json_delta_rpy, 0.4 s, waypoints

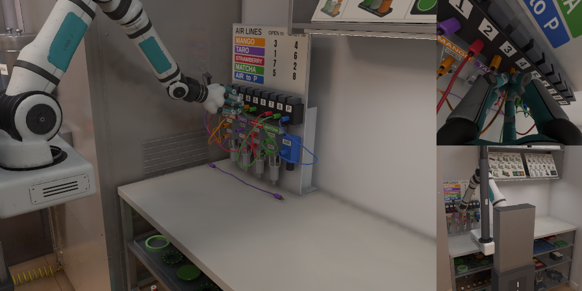R 761 118 283, 92 -12 -38, -17 -98 -11, 5, tips 0 -12 148, 10 -3 147, 6 8 146, -5 9 147, -8 -3 146. Base. Camera -91 -938 594, 55 77 -32, 81 -59 0

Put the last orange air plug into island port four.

{"arm": {"position": {"x": -3.1, "y": -0.9, "z": -0.2}, "rotation": {"roll": 0.0, "pitch": -0.1, "yaw": -0.1}, "grip": 0.00, "thumb": {"thumb_x": 0.0, "thumb_y": 3.6, "thumb_z": -1.5}, "index": {"index_x": -5.9, "index_y": 2.0, "index_z": -3.2}, "middle": {"middle_x": -2.9, "middle_y": -4.4, "middle_z": -2.6}, "ring": {"ring_x": 5.7, "ring_y": -9.7, "ring_z": -5.9}, "little": {"little_x": 4.0, "little_y": 2.1, "little_z": -2.6}}, "base": {"forward": 0.1, "left": 0.0, "turn_left": 0.0}}
